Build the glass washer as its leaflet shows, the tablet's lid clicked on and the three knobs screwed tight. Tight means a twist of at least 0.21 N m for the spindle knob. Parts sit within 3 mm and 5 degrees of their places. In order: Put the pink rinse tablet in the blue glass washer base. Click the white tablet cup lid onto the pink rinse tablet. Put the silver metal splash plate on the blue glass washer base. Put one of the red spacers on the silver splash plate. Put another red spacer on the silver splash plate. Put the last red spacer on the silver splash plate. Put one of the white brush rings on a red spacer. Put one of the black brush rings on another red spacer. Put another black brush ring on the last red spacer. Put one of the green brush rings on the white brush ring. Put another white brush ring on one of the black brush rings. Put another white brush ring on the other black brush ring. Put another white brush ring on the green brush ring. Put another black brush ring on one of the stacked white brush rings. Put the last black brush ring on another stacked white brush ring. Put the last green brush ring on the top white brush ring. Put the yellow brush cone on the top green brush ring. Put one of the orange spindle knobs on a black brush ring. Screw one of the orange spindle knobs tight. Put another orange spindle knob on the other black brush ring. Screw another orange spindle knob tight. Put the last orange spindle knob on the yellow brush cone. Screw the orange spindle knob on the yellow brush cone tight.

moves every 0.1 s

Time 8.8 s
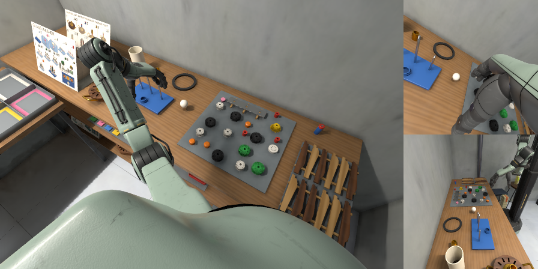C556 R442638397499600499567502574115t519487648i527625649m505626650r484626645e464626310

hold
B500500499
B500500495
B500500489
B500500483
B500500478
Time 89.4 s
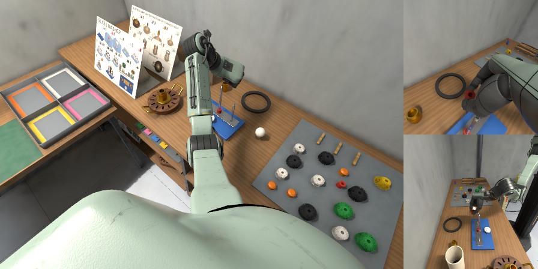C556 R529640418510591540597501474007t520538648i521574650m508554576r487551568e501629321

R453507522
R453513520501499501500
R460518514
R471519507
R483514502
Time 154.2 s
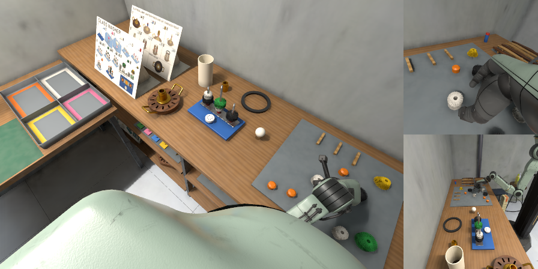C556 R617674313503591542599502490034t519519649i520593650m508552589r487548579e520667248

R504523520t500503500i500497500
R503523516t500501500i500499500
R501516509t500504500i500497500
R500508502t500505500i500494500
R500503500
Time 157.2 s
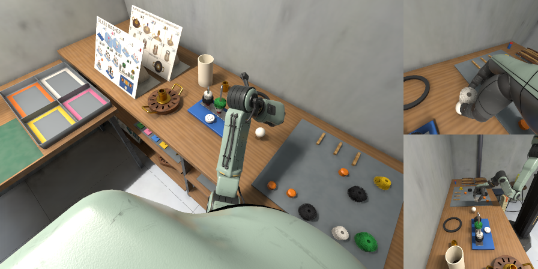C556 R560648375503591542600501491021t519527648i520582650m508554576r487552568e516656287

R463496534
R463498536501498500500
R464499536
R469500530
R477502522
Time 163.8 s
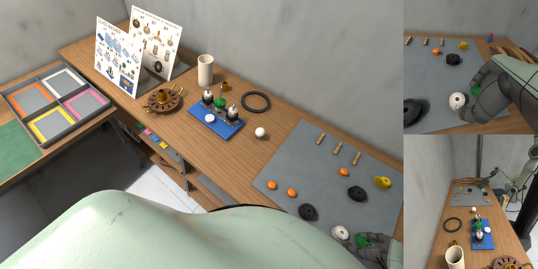C556 R623677269484591539594502533034t519519649i520592650m508553589r487548580e529665239

R492527519t500503500i500497500
R494525515t501508499i501493499m500500497r500501497
R497516507t500502500i500498500m500499500r500500501
R499507501t500503500i500496500m500500501r500500501
Rt499502501i499497501
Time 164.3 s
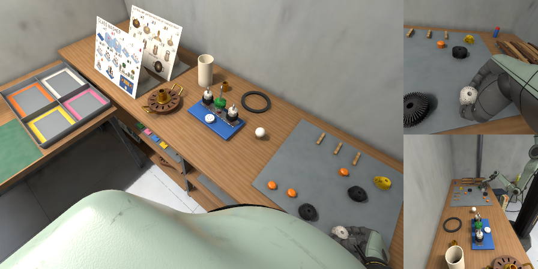C556 R622686273484591539594502533026t520525648i520587650m508552589r487548580e522667240

R500500500t500503500i500496500
Rt500504500i500495500
R500500500t500505500i500493500
Rt500501500i500498500
Rt501506499i501494498m500500499r500500499
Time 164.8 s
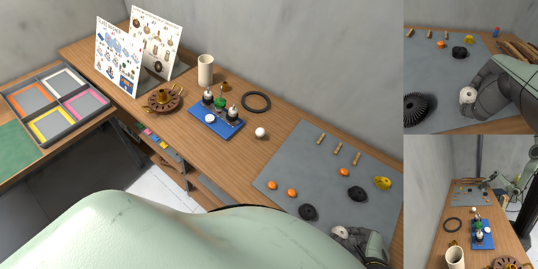C556 R622686273485591539595502533022t519527649i520584651m508552590r487548580e522667240

R500498500t501512498i502488497m500500496r500500496
R499487501t501515496i502485496
R497475503m500500496r500500496
R490474515t501516496i502485496m500500496r500500497
R482479528500501500500m500500496r500500497
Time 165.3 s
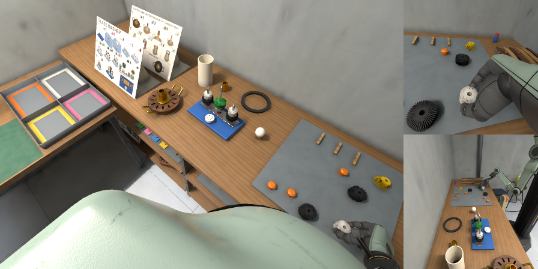C556 R618676278485591539595502532020t519529648i520582650m508553583r487548574e523666241

R476481538m500500496r500500497
R472480544501501500500m500500496r500501497
R470481545501502501500
R469481544t502515497m500500497r500501497
R469481542500501500500
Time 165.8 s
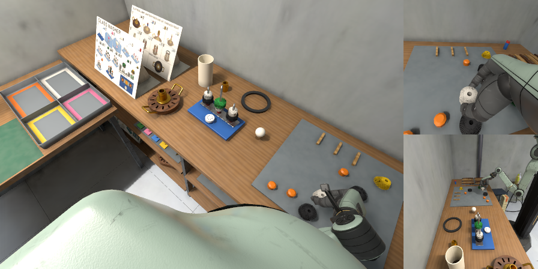C556 R602665302486591539596502529020t519528648i520582650m508553578r487550570e517667243

R470481540500501500500i502485497m500501497r500501497
R472482540501501500500
R473483541501501501500
R472482541501501501500r499501499
R471480540
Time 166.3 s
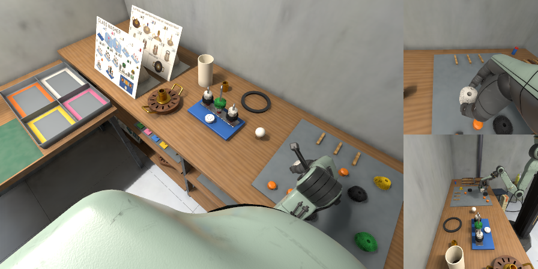C556 R586655324488591539597502526020t519528648i520582650m508554576r486551567e518667249

R471480541501501500500
R472481542
R472482543500501501500
R472482543500501501500
R471483543
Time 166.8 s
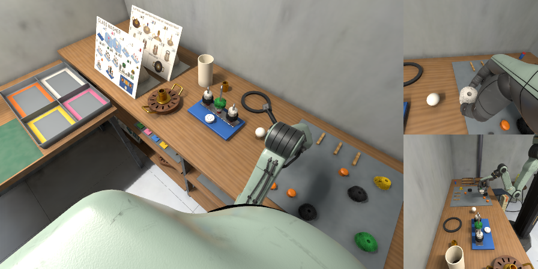C556 R570645348489591540597502523020t519528648i520582650m508554576r486551567e522664265

R471484543500501500500
R471485543500502500500
R470485544501501501500
R469487544501501501500
R468491543500502500500
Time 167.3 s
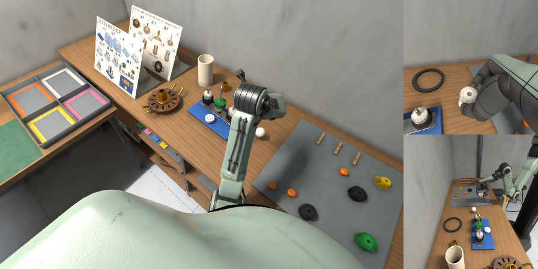C556 R554637370490591540598502520020t519528648i520582650m508554576r486551567e519656286

R467493543500502500500
R467494544501502500500
R466495544501503500500
R465495544501503500500
R465496544501503500500
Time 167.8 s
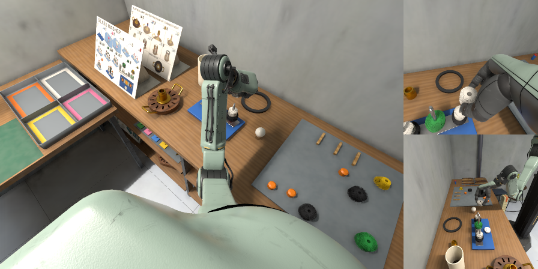C556 R533634397493591541599502514020t519528648i520582650m508554576r486551567e509647303

R465499543501503500500
R471501535501502500500
R480502525501501501500
R490501513501501501500
R498500504
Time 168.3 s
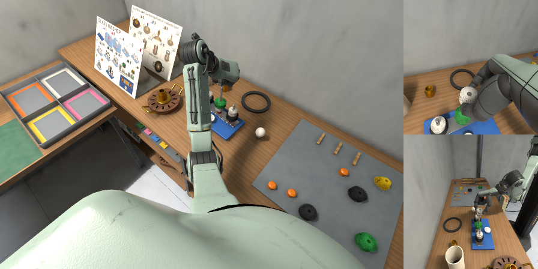C556 R521635411494591541599502510020t519528648i520582650m508554576r486551567e501638312

hold
R501500499
Rt503516497
hold
R500502500
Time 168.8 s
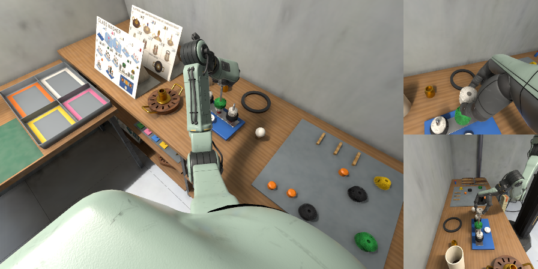C556 R521635411494591542599502511020t520529648i520582650m508554576r486551567e501638312

R501508500
R501514500
R500517500
R500522500
R501534499
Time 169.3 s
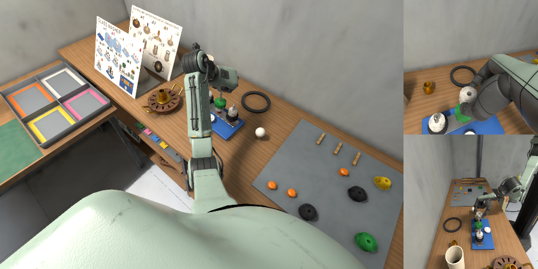C556 R521643411494591542599502511020t520529648i520583650m508554576r486551567e501641309

R502542499
R501540499
R500529500t501509498i501491498
R500515500t500502500i500499500
R500506500t500499500i500501500
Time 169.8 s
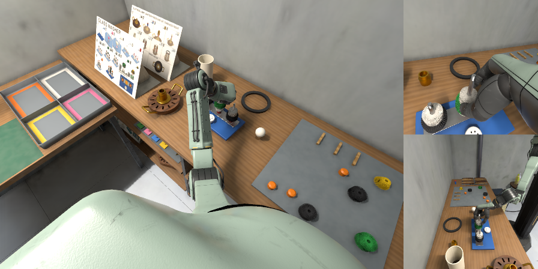C556 R522661411493591542599502511021t520528649i520583650m508554576r486551567e502647302

hold
Ri500501500
Rt500499500
Rt500496500i500504500
Rt500493500i500507500m500499506r500498505
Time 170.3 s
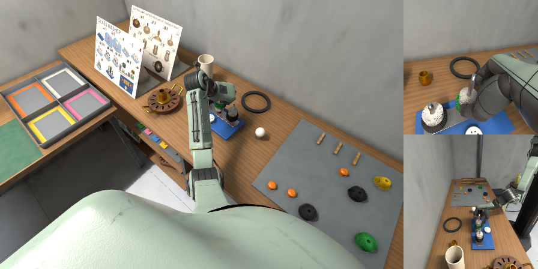C556 R522661411493591542599502511025t520526649i520586650m508554576r486551567e502647302

Rt500495500i500505500m500498508r501497507
Rt500498500m500499510r501498509
R500495500m500500507r501499507
R501485499m500501505r500500505
R506480494499501500500t500499500i500501500m500500503r500500503
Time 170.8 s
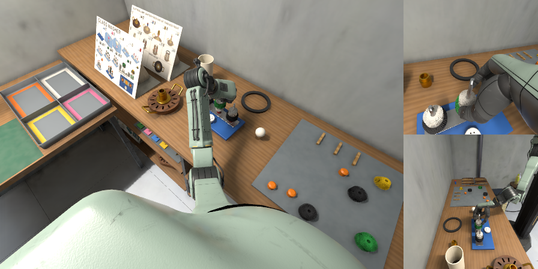C556 R522657411494591542599502510031t520521649i520591650m508552588r487548578e502647303

R517486484499502500500m500500502
R527494475500502500500i500502500r500500501
R535498468500503500500t500498500
R539499464500503500500i500502500
R540501462500503500500t500498500i500502500
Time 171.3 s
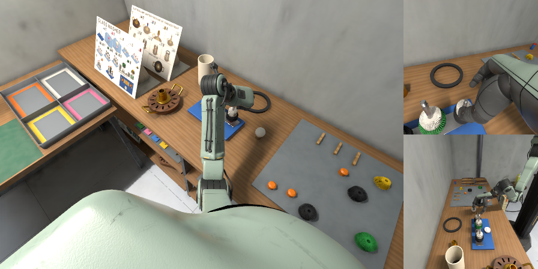C556 R540654395495591542600503506034t520519649i520593650m508552589r487548580e509652295

R540503463499504499500
R540503465499504499500t500497500i500503500
R540502466500504500500t500498500i500502500
R540502465500504500500t500497500i500502500
R540503465499504500500
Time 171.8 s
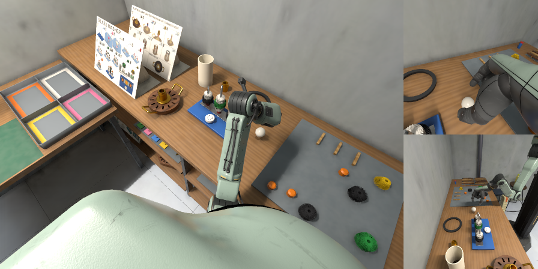C556 R560655377498591542600502499038t520517649i520596650m508552589r487548580e517658282

R540505465499504500500i500502500
R540506466500504499500t500498500
R541506466500504499500
R541506464499504499500i500502500
R540506464500504499500
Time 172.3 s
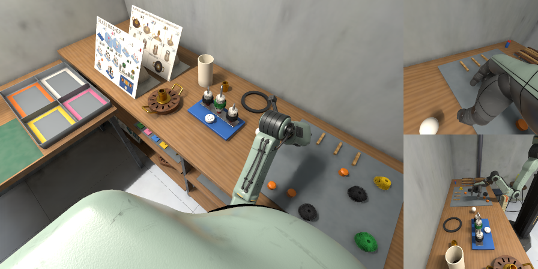C556 R584658358501591542600502492042t520514649i520598650m508552589r487548580e523662271

R540508464500503500500t500498500
R539509464499503500500
R540509465500504499500i500502500
R539510467500504499500
R538511467499504500500t500499500
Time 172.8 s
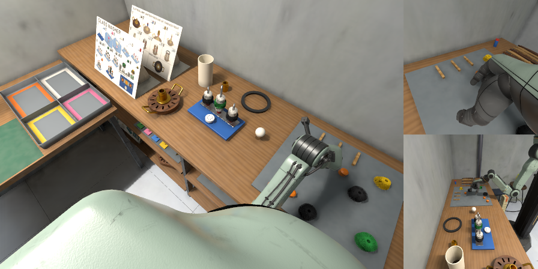C556 R606663338503591542599502486045t520512649i520600650m508552589r487548580e527664262

R537511465500504499500
R537511464500504499500
R537510462500504499500
R538509463500504499500
R539510465499504499500
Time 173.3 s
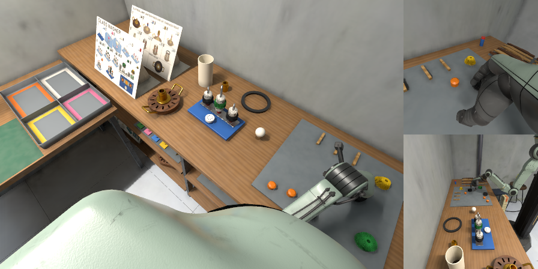C556 R628669318506591542598503480046t520512649i520601650m508552589r487548580e531664256

R540510468499504499500
R540510468500504500500
R537509470500504500500
R529506477500504499500
R519504486
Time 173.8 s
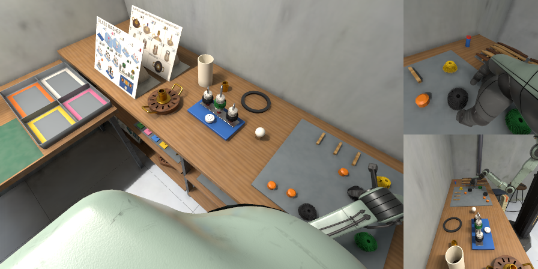C556 R649674301509591541596503473046t520512649i520601650m508552589r487548580e540662253

R509501494
R502500499
hold
hold
R501509509
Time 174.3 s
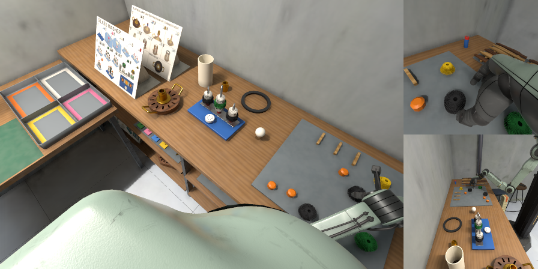C556 R651675300510591541596502473046t520512649i520601650m508552589r487548580e541662253

R503519518t500502500
R503524518
R503523513500501499500t499506500i500496500m500500499r500500499
R501514506t499501500i500500499m500500501r500500501
R499505502t500504500i500497500
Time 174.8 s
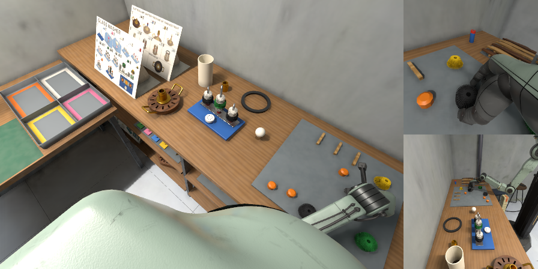C556 R652685307510591541596501472041t519515649i520599650m508552589r487548580e540662255

R499501500500500500500t500504500i500495500m500500501r500500501
Ri500495500
Rt500504500i500495500
Rt500504500i500495500
Ri500495500
Rt500501500i500498500r500500499
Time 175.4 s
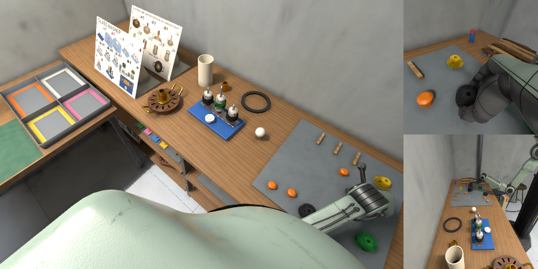C556 R652685307510591541596502472033t519520649i520592650m508552590r487548580e540662255

R500498500t501507499i501493499m500500497r500500497
R500487501t501513498i502487498m500499496r500500496
R497475505t501515498i502485498
R487474515t501516497i502484497m500500496r500500496
R477480526m500500496
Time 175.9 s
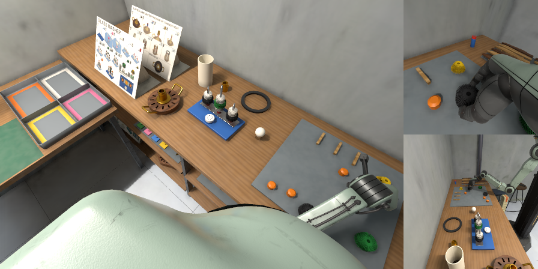C556 R648676312511591541596501472030t520522649i520591650m508552585r487548575e541661257

R470483535500499500500m500500496r500500497
R467484539i501485498m500500496r500501497
R464487539
R462489538m500500496r500501497
R462489537500499501500
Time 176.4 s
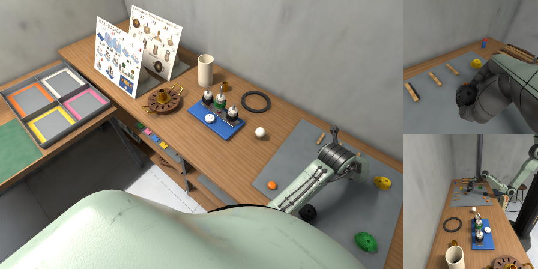C556 R628668332511591541596501472030t520522648i519591650m508552579r487550570e535662263

R463488538m500501497r500501497
R464487538
R464486538
R464485539t500515498m500501499r499501499
R463486540
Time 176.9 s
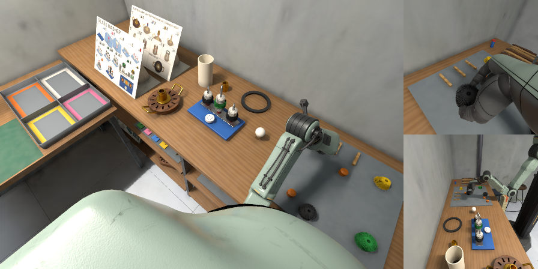C556 R608660354511591541596501473031t520522648i519591650m508553576r486551568e531660274

R462487539
R462489537
R463488536
R463488535
R462488535500500500500
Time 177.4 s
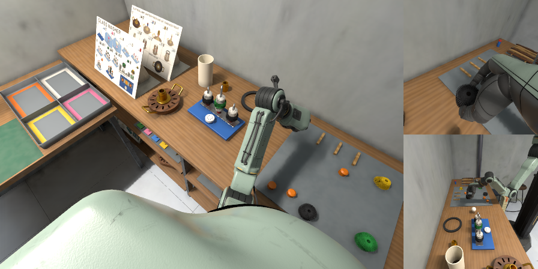C556 R586654374511591541596501473031t519522649i519591650m508554576r486551568e526655287

R462488535
R463489536500500501500
R464490537
R465488537500501500500
R465487537
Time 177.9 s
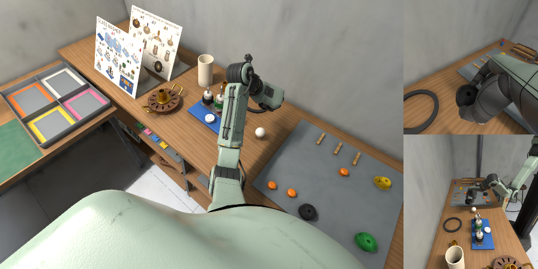C556 R568648392511591540596501471031t519522649i519591650m508554576r486551568e518646303

R462487537
R459487538
R459489537
R459491535
R459494531
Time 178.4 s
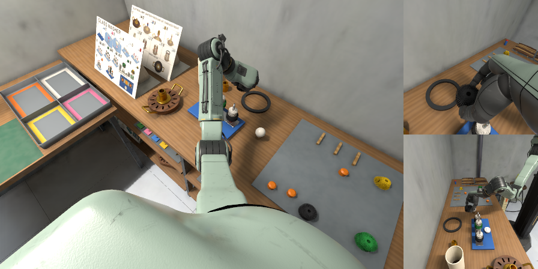C556 R545642413512591540596501471031t519522649i519591650m508554576r486551568e507632318

R458497527
R455500525501499501500
R452502522
R451507516500498501500
R453512509500497500500
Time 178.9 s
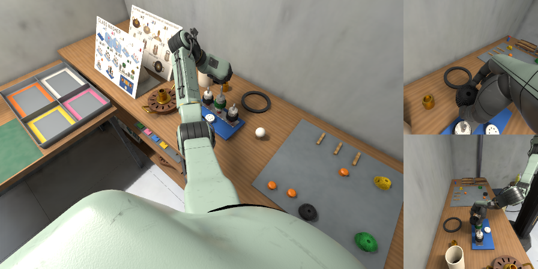C556 R516644426510591540596501473031t519522649i519591650m508554576r486551568e494620326

R463514501501497500500
R474513496
R487508496500498501500
hold
R501500500
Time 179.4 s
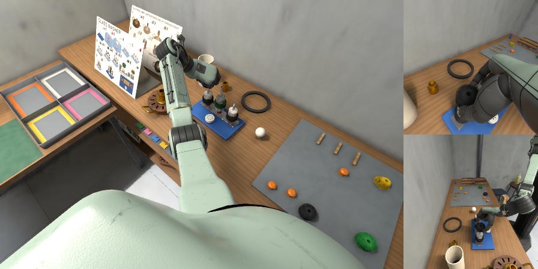C556 R507648425509591541597501475031t519522649i519591650m508554576r486551568e489621324

hold
R500501500
R500505500
R500511500
R500514500
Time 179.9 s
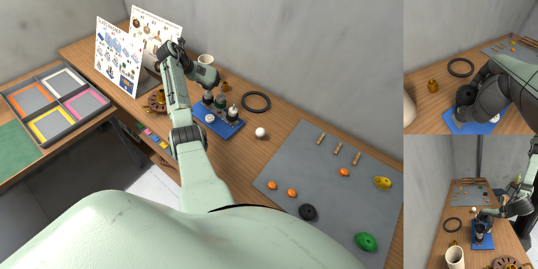C556 R507652425509591541597501475031t519522649i519591650m508554576r486551568e489622324

R500515500
R499519499
R499521499t500512498i501488498
R499515500t500504500i500496500
R499505500t500499500i500499500
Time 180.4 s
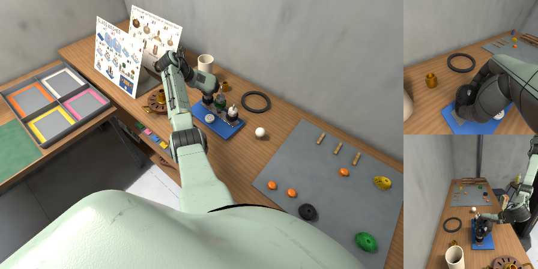C556 R506661425509591541597501475032t519522649i519592650m508554576r486551568e489624322

Ri501500500
Rt500499500
R500500500t500498500i500500499
Rt500496500i500502500
Rt500493500i500506500m500499504r500499503
